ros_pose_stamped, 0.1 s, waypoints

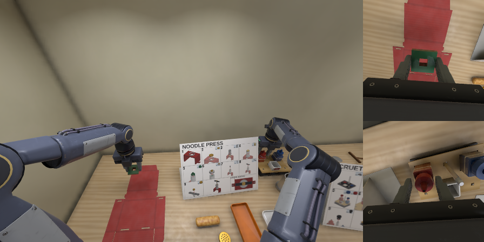R 581 -509 106, 0 1 -100, -11 -99 -1, 47. L 421 219 199, 0 0 -100, 9 -100 0, 47. Base. Camera 61 -2 743, 80 -1 -60, -1 -100 0
right_pose: {position: {x: 0.5806, y: -0.5089, z: 0.1057}, orientation: {x: -0.998, y: 0.056, z: 0.001, w: 0.004}}
right_gripper: {position: 0.0471}
left_pose: {position: {x: 0.4213, y: 0.2186, z: 0.1991}, orientation: {x: 0.999, y: 0.044, z: 0.000, w: 0.001}}
left_gripper: {position: 0.0474}
base: {forward: 0.0000, left: 0.0000, turn_left: 0.000}

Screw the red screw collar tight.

right_pose: {position: {x: 0.5808, y: -0.5089, z: 0.1055}, orientation: {x: -0.964, y: -0.265, z: -0.001, w: 0.004}}
left_pose: {position: {x: 0.4211, y: 0.2191, z: 0.1992}, orientation: {x: 0.999, y: 0.044, z: 0.000, w: 0.001}}
left_gripper: {position: 0.0376}
base: {forward: 0.0007, left: 0.0000, turn_left: 0.000}
